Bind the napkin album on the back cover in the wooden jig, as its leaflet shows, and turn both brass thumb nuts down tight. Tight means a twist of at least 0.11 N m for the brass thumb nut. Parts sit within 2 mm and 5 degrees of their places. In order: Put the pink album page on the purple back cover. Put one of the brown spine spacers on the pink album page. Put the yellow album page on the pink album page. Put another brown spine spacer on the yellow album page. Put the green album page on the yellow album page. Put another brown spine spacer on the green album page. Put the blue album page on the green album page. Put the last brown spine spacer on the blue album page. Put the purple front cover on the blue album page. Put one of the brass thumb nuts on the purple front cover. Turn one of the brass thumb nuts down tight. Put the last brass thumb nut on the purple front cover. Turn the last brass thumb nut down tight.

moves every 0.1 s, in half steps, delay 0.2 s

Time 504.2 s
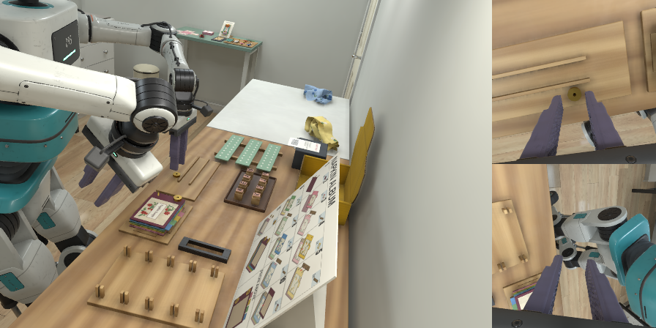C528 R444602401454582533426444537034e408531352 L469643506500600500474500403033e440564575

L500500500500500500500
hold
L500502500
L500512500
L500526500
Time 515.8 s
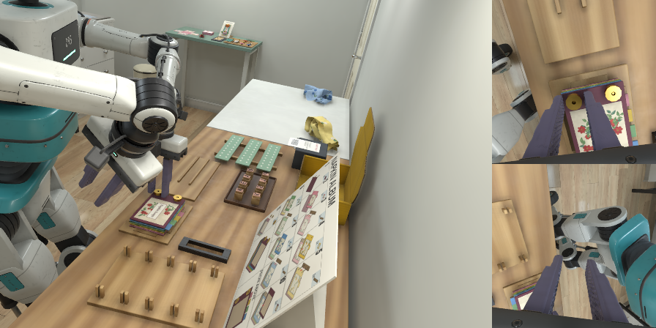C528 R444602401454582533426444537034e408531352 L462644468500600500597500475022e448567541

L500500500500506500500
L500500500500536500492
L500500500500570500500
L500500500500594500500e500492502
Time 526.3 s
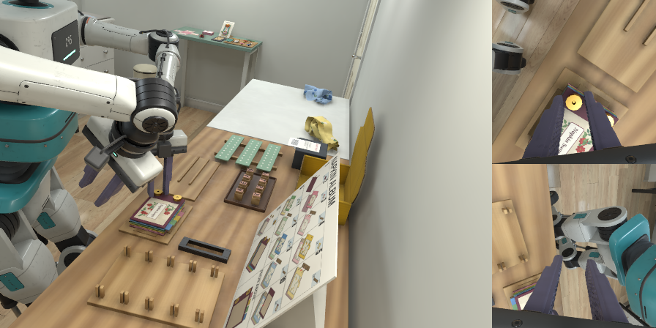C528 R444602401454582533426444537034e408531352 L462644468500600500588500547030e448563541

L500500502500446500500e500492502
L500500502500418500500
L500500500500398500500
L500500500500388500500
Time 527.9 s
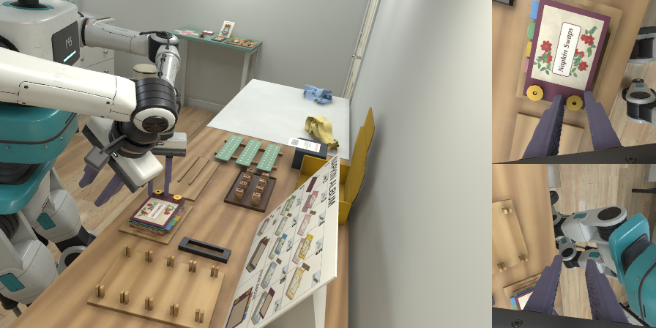C528 R444602401454582533426444538034e407531352 L462644468500600500407500462030e448564541

L500502500500384500500
L500498500500386500500
L500498500498386500500
L500502502498384500500e500502500
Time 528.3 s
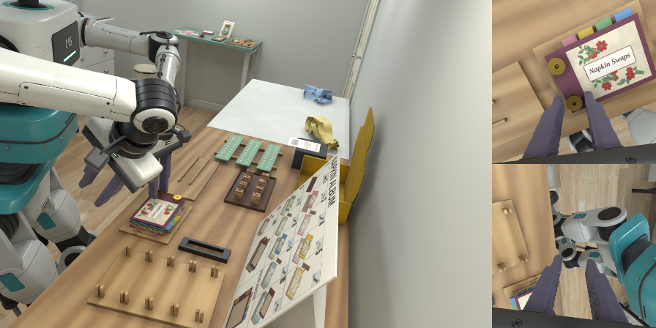C528 R444602401453582533427443537034e407532352 L462644468500600500471500404030e448564541

L500502500500384500500
L500500498500384500500
L500500500498384500500e500504502
L500500502500392500500
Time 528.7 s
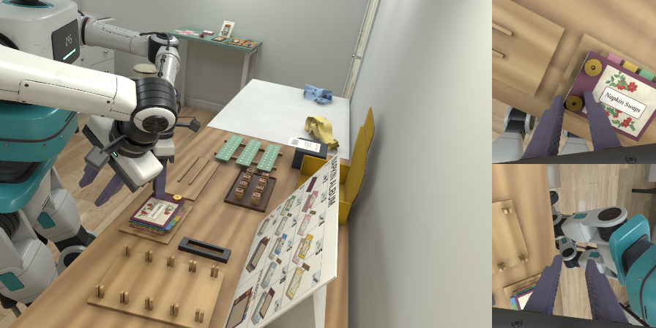C528 R444602401453582533426444537034e408531352 L462644468500600500556500417030e448566541

L500500500500406500500
L500500498500434500483
L500500500500470500500
L500500500
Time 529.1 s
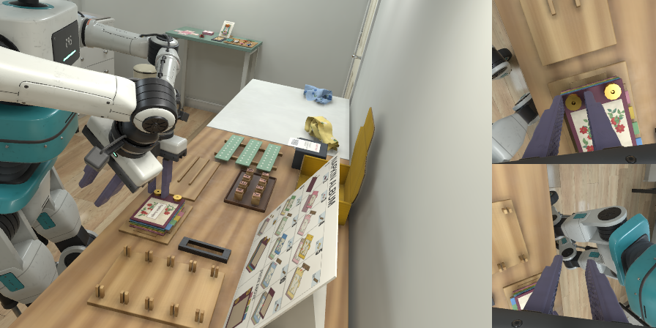C528 R444602401454582533426444537034e407531352 L462644468500600500596500472030e448567541

hold
hold
hold
L500500500500520500500
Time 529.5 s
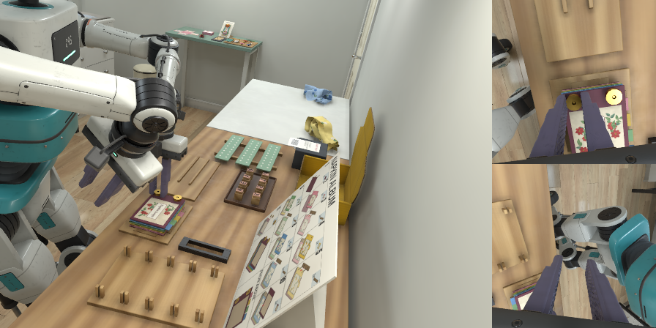C528 R444602401454582533426444537034e408531352 L462644468500600500597500475021e448567541

L500500500500552500500e500490502
L500500500500582500500
L500500500500604500500
L500500500500614500500
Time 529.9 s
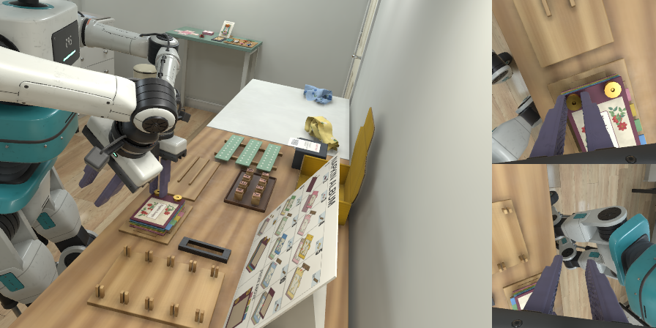C528 R444602401453582533426443537034e408531352 L462644468500600500582500442021e448566541

L500500500500614500500e500496500
L500502500500614500500
L500502500500616500500e500490502
L500502500500616500500
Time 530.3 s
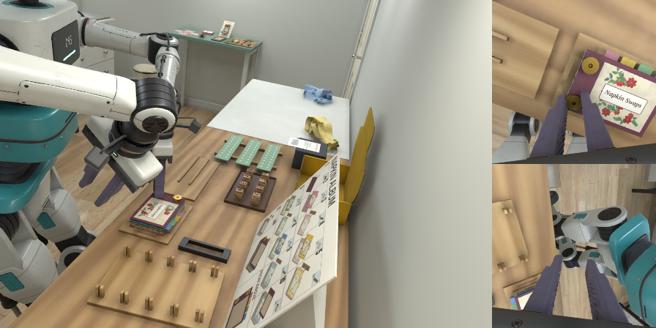C528 R444602401454582533426444537034e408531352 L462644468500600500508500400021e448565541

L500500500500616500500
L500500500500616500500
L500500500500616500500e500496500
L500500500500616500500
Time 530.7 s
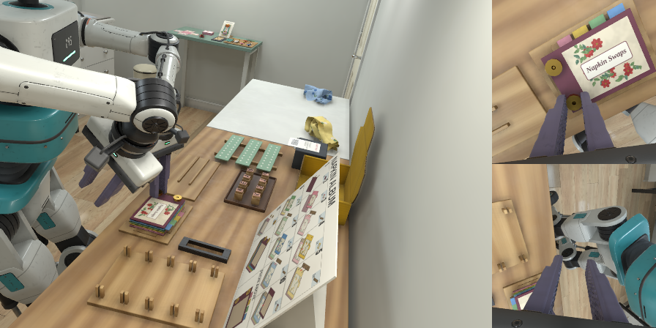C528 R444602401454582533426444537034e407531352 L462644468500600500427500432021e448565541

L500500500500616500500
L500500500500616500500e501496496
L500500500500614500500
L500500500500614500500
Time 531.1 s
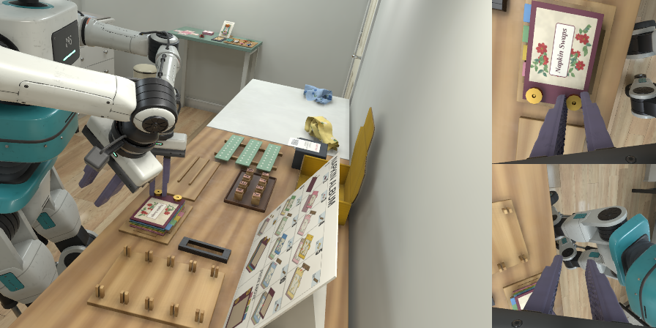C528 R444602401453582533426444537034e408531352 L462644468500600500401500514021e448564541

L500500500500616500500e500498500
L500500500500616500500
L500500500500616500500e500496500
L500500500500616500500
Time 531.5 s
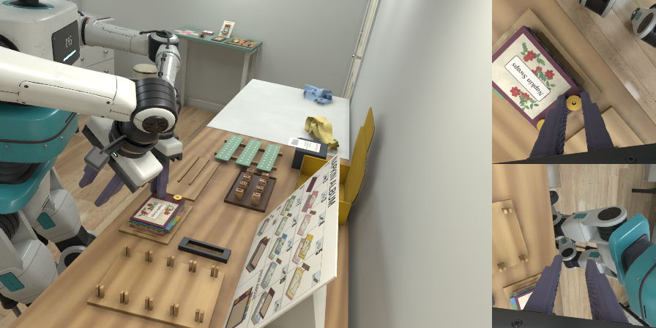C528 R444602401454582533426444537034e408531352 L462644468500600500448500586021e448563541

L500500500500616500500
L500500500500616500500e500496500
L500500500500616500500
L500500500500608500500
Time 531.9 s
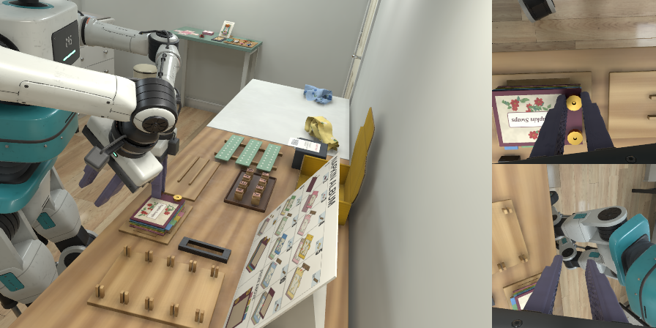C528 R444602401454582533426444537034e408531352 L462644468500600500534500594021e448563541

L500500500500594500500e500498500
L500500500500566500500
L500500500500530500500
hold
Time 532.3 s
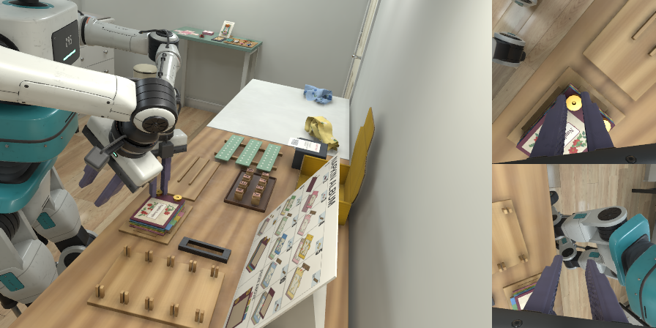C528 R444602401454582533426444537034e408531352 L462644468500600500586500550021e448563540

hold
L500500500500500500514
L500500500500500500509
hold
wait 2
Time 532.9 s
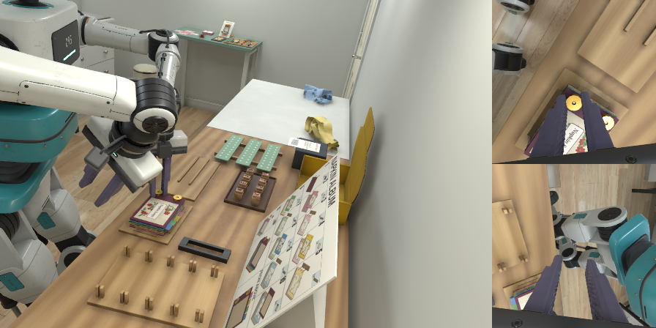C528 R444602401453582533426443537034e408531352 L462644468500600500588500547028e448563540

hold
L500500500500494500500
L500500500500464500500
L500500500500430500500e500498500
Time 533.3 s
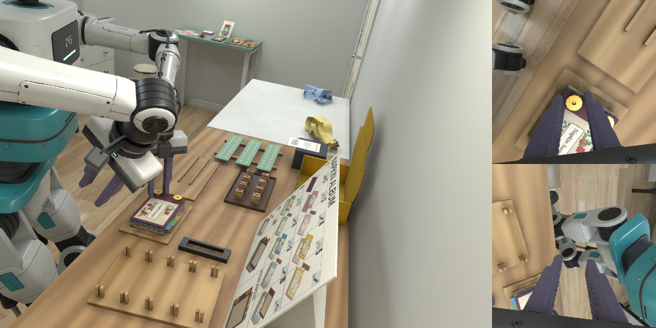C528 R444602401454582533426444537034e408531352 L462644468500600500587500549030e448563540

L500500500500406500500
L500498500500392500500
L500500500500386500500e500500500
L500500500500384500500
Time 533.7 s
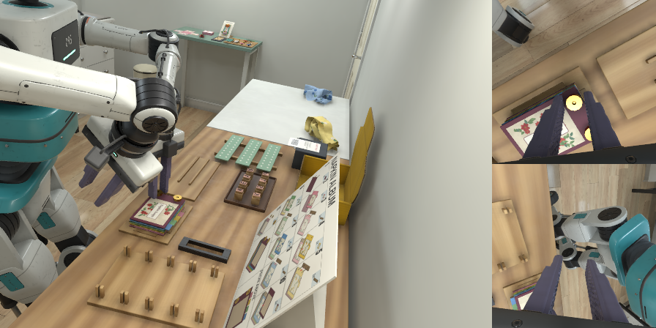C528 R444602401454582533426444537034e408531352 L462644468500600500537500593030e448563541

L500500500500384500500
L500502500500384500500e500500500
L502500500500384500500
L500500498500386500500
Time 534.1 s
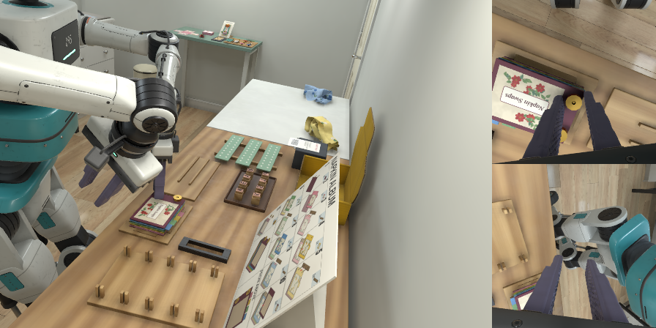C528 R444602401453582533426444537034e408531352 L462644468500600500451500587030e448563541

L500500500500386500500e501500496
L500500500500384500500
L500500500500384500500
L500500500500384500500e500498500
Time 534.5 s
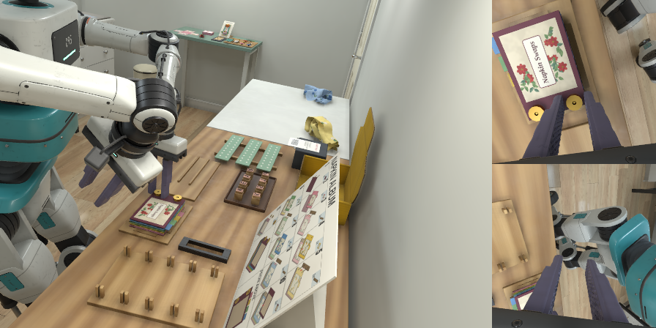C528 R444602401453582533427443537034e408531352 L462644468500600500401500517030e448564541

L500500500500384500500
L500498500500384502500
L500500500500384502500e500504498
L500502500500386500500
